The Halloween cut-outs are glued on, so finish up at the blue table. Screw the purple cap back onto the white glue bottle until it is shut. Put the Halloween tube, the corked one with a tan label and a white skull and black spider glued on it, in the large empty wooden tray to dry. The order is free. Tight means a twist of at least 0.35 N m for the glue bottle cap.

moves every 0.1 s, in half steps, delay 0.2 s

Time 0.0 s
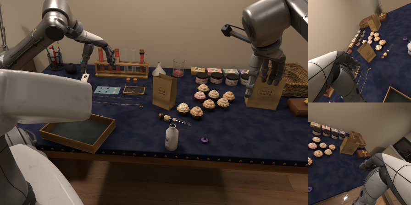C534 R580585394499600500575501566104t509490633i525612635m507613635r489613631e582554294 L452597444500600500425499434104t509510633i525388635m506387635r489387631e368602410

R500498496 L500498496
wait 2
R500500498e502496504 Le500498498
Re504492502 L498498498e498496498
Re506490502 Le498496496
Re506490502 Le498496496
Re506486502 L500500496e496494496
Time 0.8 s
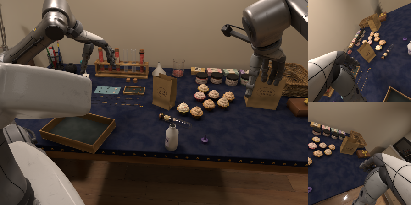C534 R580585395499600500575501566104t509490633i525612635m507613635r489613631e582552294 L452597444500600500425500434104t509510633i525388635m506387635r489387631e368601410

Re508486503 L500500496e496492494
Re508484503 Le497490492
Re508480503 Le497490492
Re508480503 Le497488490
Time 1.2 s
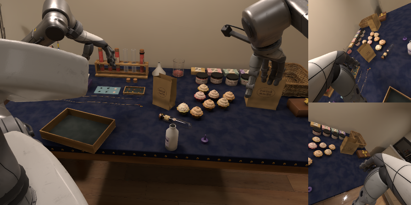C534 R580585394499600500575501566104t509490633i525612635m507613635r489613631e584549294 L452597444500600499425499434104t509510633i525388635m506387635r489387631e367600409

Re508480503 Le495488490
Re506480502 Le495488490
Re506482502 Le497488490
Re506482504 Le497486490
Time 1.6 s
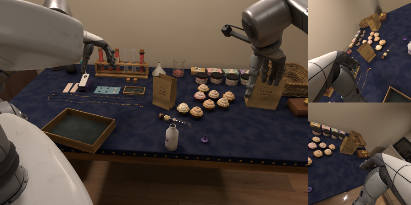C534 R580585394499600500575501566104t509490633i525612635m507613635r489613631e586544293 L452597444500600499425499434104t509510633i525388635m506387635r489387631e366598406

Re506482504 Le497486488
Re506482504 Le497484488
Re504480504 Le497484488
R498498496e504484504 Le499486490
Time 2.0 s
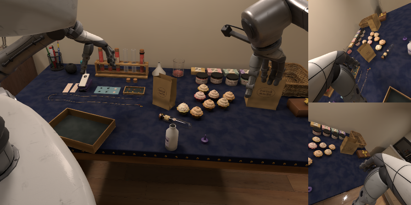C534 R580585394499600500575501566104t509490633i525612635m507613635r489613631e587540293 L452597444500600499425499434104t509510633i525388635m506387635r489387631e365595404

Re504488504 Le499490492
Re502490504 L500496498e500490494
R500496496
Re500494504 Le500492498
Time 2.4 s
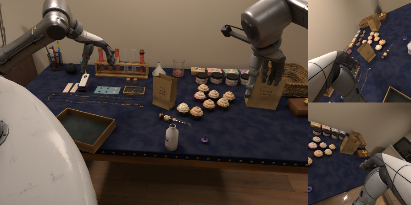C534 R580585394499600500575501566104t509490633i525612635m507613635r489613631e588536293 L452597444500600499425499434104t509510633i525388635m506387635r489387631e364593401

hold
hold
hold
hold
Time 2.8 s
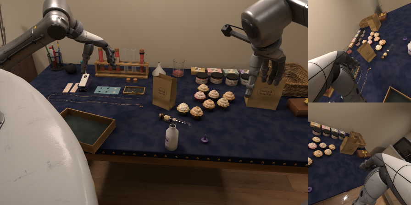C534 R580585394499600500575501566104t509490633i525612635m507613635r489613631e589534293 L452597445500600499425499434104t509510633i525388635m506387635r489387631e364591400

L512496497t500499500i500501500m500501500r500501500
L526498498500498500500t501496501i500504501m500504500r500504500
L538500498500496500500t501493501i500507501m500508500r500508500
L546502497502494500500t501491500i500509500m500510500r500510500
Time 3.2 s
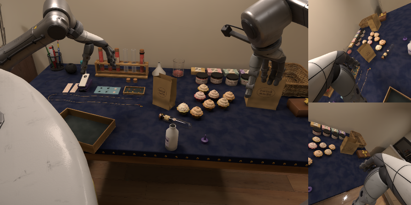C534 R580585394499600500575501566104t509490633i525612635m507613635r489613631e589534293 L453597444500600499425499434104t509510633i525388635m506388635r489387631e364591401

L552506497502494500500t502490500i500510500m500511500r500511500
L558508498500494498500t502490500i500510500m500511500r500510500
L564512500500492498500t502490500i500510500m500511500r500511500
L572514501502492498500t502490500i500510500m500511500r500511500
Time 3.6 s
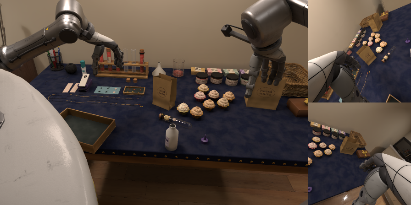C534 R580585394499600500575501566104t509490633i525612635m507613635r489613631e589534293 L463598444499600500427499431085t510499634i525399636m506398635r489398631e369587406

L580516501502492498500t502489500i500510500m500511500r500511500e570512541
L584518499500492498500t502490500i500510500m500505500r500505500
L584524497500492498500t501497500i500504500m500505500r500505500
L582528495502490498500t500498500i500504500m500504500r500504500
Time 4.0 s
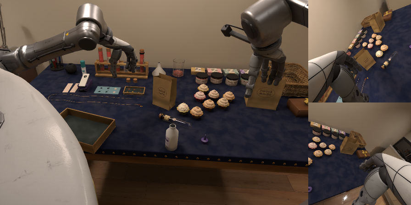C534 R580585394499600500575501566104t509490633i525612635m507613635r489613631e589534293 L478602445499600500431499427059t512487634i525411636m506412635r489412631e381586414

L584528495502490498500m500501500
L584530497500490498500t500490499i500508499m500502499
L580536501500492498500t500498500i500501500m500501500
L576542503502492500500t500496500i500502500m500503500
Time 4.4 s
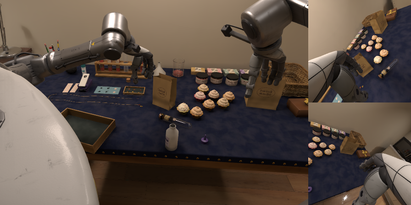C534 R580585394499600500575501566104t509490633i525612635m507613635r489613631e589534293 L496608444499600500437499422049t513482634i525418636m506418635r489417631e399592420

L570550502502490500500t499503500i500497500m500500501
L564556502502490498500
L556558502502492498500m500499500
L548558501500492498500i500499500
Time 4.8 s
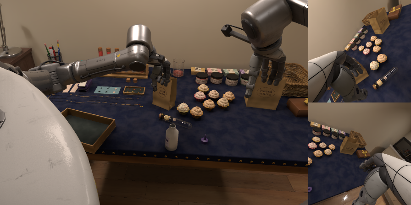C534 R580585394499600500575501566104t509490633i525612635m507613635r489613631e589534293 L512617445499600500442499418042t514478634i525420636m506419635r489418631e416599421

L538556500500492498500
L534554500502494498500
L526550500502496500500
L520542499500496500500
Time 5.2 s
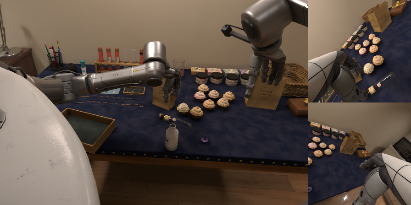C534 R580585394499600500575501566104t509490633i525612635m507613635r489613631e588534293 L523629446500600499448499415045t514480634i525419635m506418635r489418631e425606419

L514536499500494498500
L508528501
L502516498
L500504498
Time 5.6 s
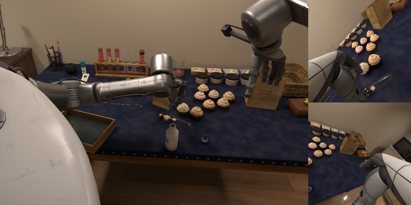C534 R580585394499600500575501566104t509490633i525612635m507613635r489613631e588534293 L527639446500600499451499413045t514480634i525419635m506418635r489418631e430611416

hold
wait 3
L500496496
L498494494
hold
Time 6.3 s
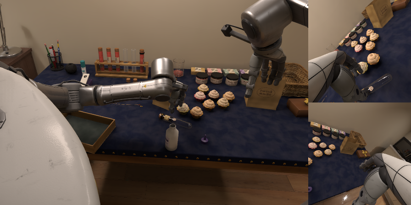C534 R580585394499600500575501566104t509490633i525612635m507613635r489613631e588534293 L528642446500600500451500413045t514480634i525419635m506418635r489418631e430612415

hold
L500498498
hold
L502502496
L502508496
L504518494
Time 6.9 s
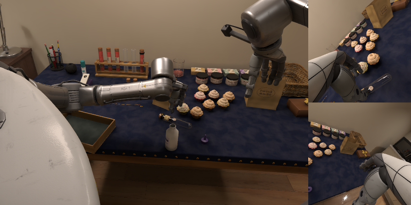C534 R580585394499600500575501566104t509490633i525612635m507613635r489613631e588534293 L528641446500600500451500413045t514480634i525419635m506418635r489418631e430612415

L505528492
L506536492
L506538496502498500500
L506538496e508512493
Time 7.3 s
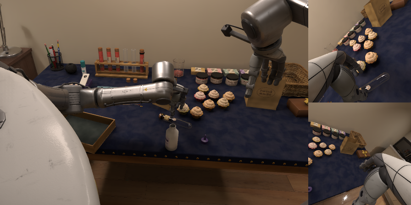C534 R580585394499600500575501566104t509490633i525612635m507613635r489613631e588534293 L529645445500600500451500413045t514480634i525419635m506418635r489418631e430614414

L504538496
L502532498500500500500
L500526498
L498516498
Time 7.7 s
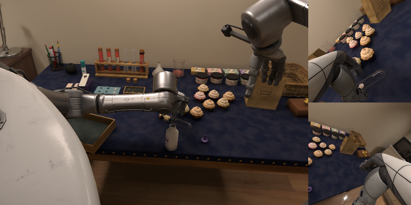C534 R580585394499600500575501566104t509490633i525612635m507613635r489613631e588534293 L530653445500600500452500412045t514480634i525419635m506418635r489418631e431617412

hold
hold
hold
Lt500497500i500503500m500504500r500504500
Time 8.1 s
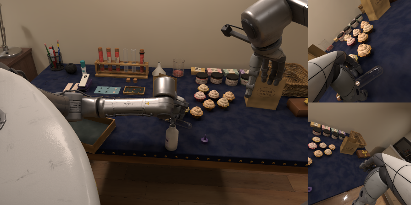C534 R580585394499600500575501566104t509490633i525612635m507613635r489613631e588534293 L530658445500600500452500412045t514480634i525419635m506418635r489418631e430619410

Lt501496500i500505500m500505500r500505500
Li500505500m500505500r500505500
Lt501496500i500505500m500505500r500505500
Li500505500m500505500r500505500
Lt500497500i500505500m500505500r500505500
